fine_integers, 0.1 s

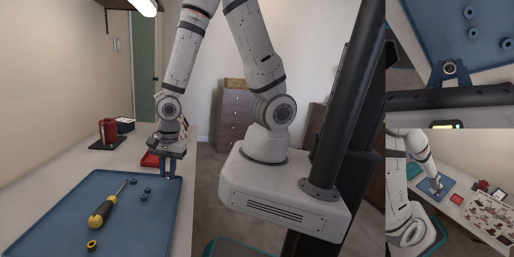R 339 180 833, 0 0 -100, 99 12 0, 23. Base. Camera 85 629 1164, 35 -88 -31, -92 -38 6
33931,18017,83334,-20873,-23452,11,2259,0,0,0

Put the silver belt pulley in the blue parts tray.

33911,17999,81650,-20875,-23449,-4,18,-1,0,0
